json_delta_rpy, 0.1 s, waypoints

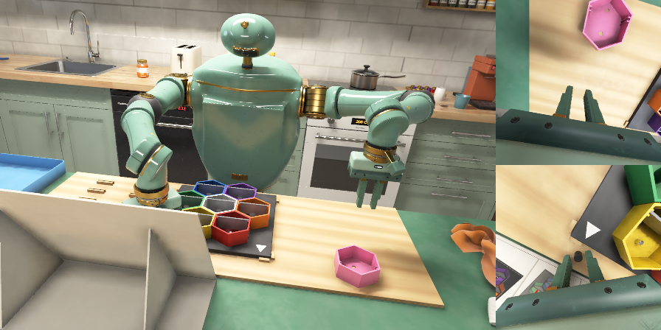R 684 -112 35, -1 0 -100, -71 70 0, 27. L 525 359 116, 0 0 -100, 0 -100 0, 22. Base. Camera 1271 144 531, -90 -9 -42, -13 99 6

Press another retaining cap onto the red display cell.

{"right": {"position": {"x": 0.2, "y": -0.1, "z": -8.7}, "rotation": {"roll": 0.0, "pitch": -0.1, "yaw": 0.6}}, "left": {"position": {"x": -0.2, "y": -0.1, "z": 0.2}, "rotation": {"roll": -0.1, "pitch": 0.1, "yaw": 0.0}}, "base": {"forward": -0.2, "left": 0.1, "turn_left": 0.0}}
